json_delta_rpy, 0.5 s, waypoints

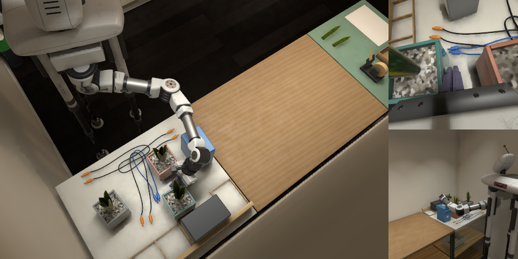R 754 233 72, 19 -60 -77, -95 -30 0, 2. Base. Camera 1112 162 1465, -39 16 -91, 31 95 4

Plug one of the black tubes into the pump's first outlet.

{"arm": {"position": {"x": 9.5, "y": 3.2, "z": 0.0}, "rotation": {"roll": 0.9, "pitch": 0.6, "yaw": 0.0}, "grip": 0.06}, "base": {"forward": -0.5, "left": 0.2, "turn_left": 0.0}}
